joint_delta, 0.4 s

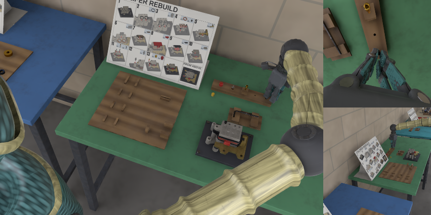R joints 110 37 51 61 117 76 -53, 946 -425 50, 0 -1 -100, 93 -37 0, 8. Torso joints 561. Base. Camera -6 -359 971, 57 24 -78, 46 -88 7

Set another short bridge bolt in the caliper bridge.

R542528499562490514501492 B500500500
